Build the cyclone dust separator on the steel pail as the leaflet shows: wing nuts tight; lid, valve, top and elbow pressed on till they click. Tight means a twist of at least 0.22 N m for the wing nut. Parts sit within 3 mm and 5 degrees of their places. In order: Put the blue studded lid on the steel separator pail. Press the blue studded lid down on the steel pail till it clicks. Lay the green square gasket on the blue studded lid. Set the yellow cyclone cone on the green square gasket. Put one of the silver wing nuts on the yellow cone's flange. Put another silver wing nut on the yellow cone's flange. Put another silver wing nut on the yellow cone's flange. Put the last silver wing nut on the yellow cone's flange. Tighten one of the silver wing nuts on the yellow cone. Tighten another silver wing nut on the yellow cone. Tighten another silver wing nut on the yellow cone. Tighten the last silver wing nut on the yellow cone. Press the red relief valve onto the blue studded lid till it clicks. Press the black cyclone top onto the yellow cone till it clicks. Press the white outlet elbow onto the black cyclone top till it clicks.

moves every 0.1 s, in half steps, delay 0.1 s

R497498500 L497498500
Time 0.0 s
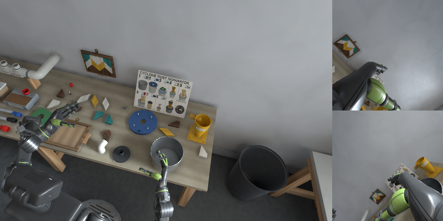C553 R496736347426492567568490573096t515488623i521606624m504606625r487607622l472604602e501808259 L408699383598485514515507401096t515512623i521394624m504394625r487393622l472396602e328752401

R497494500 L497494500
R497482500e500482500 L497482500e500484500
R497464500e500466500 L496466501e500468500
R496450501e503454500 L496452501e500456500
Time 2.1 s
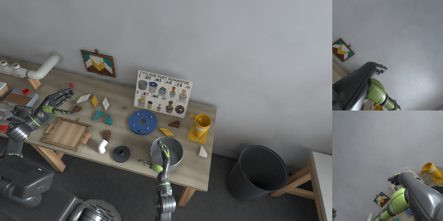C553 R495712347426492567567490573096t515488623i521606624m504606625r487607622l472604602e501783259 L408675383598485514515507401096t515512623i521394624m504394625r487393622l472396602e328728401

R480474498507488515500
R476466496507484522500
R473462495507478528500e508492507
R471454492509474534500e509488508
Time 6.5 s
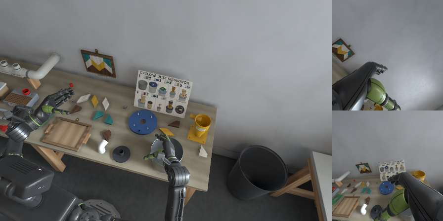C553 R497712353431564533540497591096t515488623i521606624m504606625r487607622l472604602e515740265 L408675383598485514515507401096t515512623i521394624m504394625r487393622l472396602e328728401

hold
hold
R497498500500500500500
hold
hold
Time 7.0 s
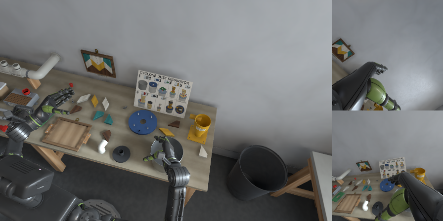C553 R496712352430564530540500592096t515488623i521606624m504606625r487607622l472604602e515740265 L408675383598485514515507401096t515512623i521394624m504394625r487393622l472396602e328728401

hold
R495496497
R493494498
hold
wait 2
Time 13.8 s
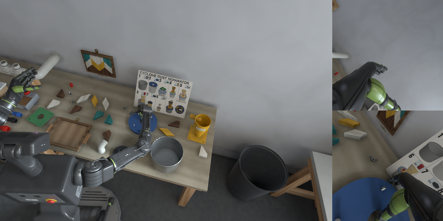C553 R470827480499600502468498595096t515488623i521606624m504606625r487607622l472604602e482771381 L363675414585485551552507415096t515512623i521394624m504394625r487393622l472396602e283727400

Rt500505501i500495501m500494500r500494500l500496502
Rt500511501i500488501m500488500r500488500l500491505
Rt500512501i500486501m500488500r500488500
Rt500504501i500499500m500499500r500494500
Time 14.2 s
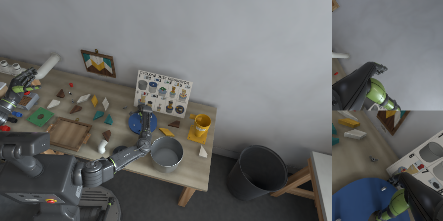C553 R470828480499600502468498595085t515496624i521596626m504597625r488597622l472598606e482771381 L363675414585485551552507415096t515512623i521394624m504394625r487393622l472396602e283727400

Rt500516501i500495501m500498500r500497500l501497501
Rt501531500i499487501m500494500r500498500
R499496498t502540497i499480501m500490500
Rt502537497i499479501m500489500r500494500
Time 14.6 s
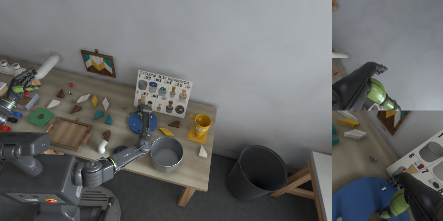C553 R470828480499600502468498595079t515502625i521595626m504597625r487593622l473594607e482771381 L363675414585485551552507415096t515512623i521394624m504394625r487393622l472396602e283727400

Rt502537496i500478500m500487500l500499501
Rt502536496
Rr501494500
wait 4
R499494498
hold
hold
R499480498
R499464496
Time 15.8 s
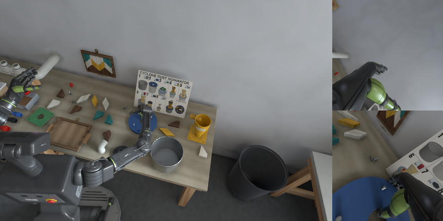C553 R471827480499600502468498595078t516502625i521594626m504596625r488592621l473593608e482771381 L363675414585485551552507415096t515512623i521394624m504394625r487393622l472396602e283727400

R503448495t500537496m500489500
R507436489500502500500
R518424484500504500500
R527418476499506498500
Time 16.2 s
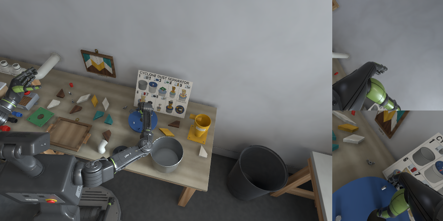C553 R472818479499600503469497595078t516502625i521594626m504596626r488592621l473593608e486768380 L363675414585485551552507415096t515512623i521394624m504394625r487393622l472396602e283727400

R536416472499506498500
R538414468498506501500
R541414465498506501500
R541416465497508500500e526462475
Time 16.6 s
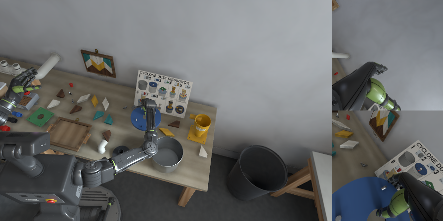C553 R479802474499600503473497596078t516502625i521594626m504596626r488592621l473593608e493761374 L363675414585485551552507415096t515512623i521394624m504394625r487393622l472396602e283727400

R542420462497508500500t499537496r500494500e525462473
R544424455500508500500
R548432447500508500500
R550440440497508500500
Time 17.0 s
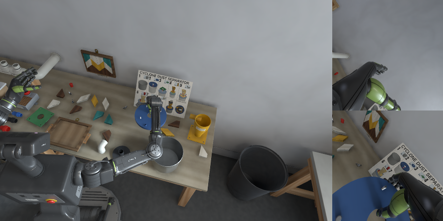C553 R489785466500600504479496598078t516502625i521594626m504596626r487591621l473593608e499754367 L363675414585485551552507415096t515512623i521394624m504394625r487393622l472396602e283728400

R552450434497510500500
R552460426500510500500
R551476422500510500500
R548484419497510500500
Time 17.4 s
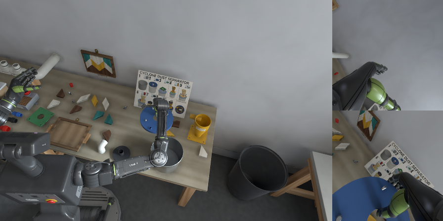C553 R501775452500600504486496599078t515502625i521594626m504596626r487591621l473593608e505749354 L363675414585485551552507415096t515512623i521394624m504394625r487393622l472396602e283728400

R547494417497508500500
R546500416500508500500
R546504416500510500500
R546504416497510500500
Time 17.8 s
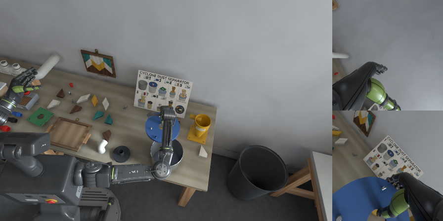C553 R511775435500600504493496600078t515502625i521594626m504596626r487591621l473593608e509741335 L363675414585485551552507415096t515512623i521394624m504394625r487393622l472396602e282728400

R546504416497508500500
R546504416499508498500e487460429
R546506416500510500500e484468431
R546504416498510501500
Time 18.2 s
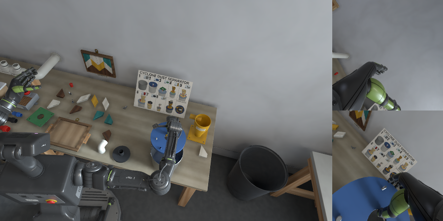C553 R522777417501600504499496600078t515502625i521594626m504596626r487591621l473593608e507730317 L363675414585485551552507415096t515512623i521394624m504394625r487393622l472396602e282728400

R546506413497510500500
R546506413499510498500
R544506417497508500500
R546506416497508500500
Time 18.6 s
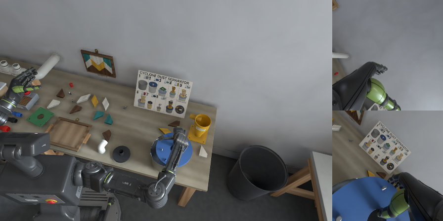C553 R532779399501600504507496600078t515502625i521594626m504596626r487591621l473593608e503725304 L363675414585485551552507415096t515512623i521394624m504394625r487393622l472396602e282728400

R542506421497508500500t499537496i499479500m501489499r502495501
R540504428497508500500
R531502440497508500500
R523502451498506501500
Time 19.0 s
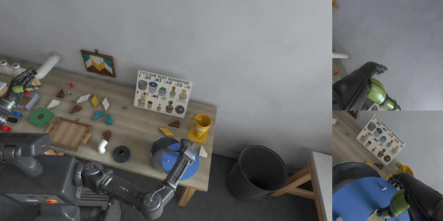C553 R542781383501600504512496599078t515502625i521594626m504596625r488592622l473593608e499725294 L363675414585485551552507415096t515512623i521394624m504394625r487393622l472396602e282728400

R517500466498504501500
R511498479497502500500
R504498489r500495500
hold
